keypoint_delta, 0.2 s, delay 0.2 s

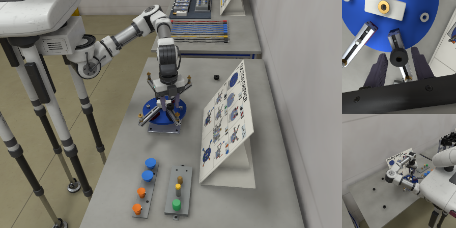R -38 672 869, -1 100 1, 95 0 33, 42. Base. Camera 820, -3 63 77, 100 5 0

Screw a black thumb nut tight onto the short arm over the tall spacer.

R501500500505500488492500513 B500500500
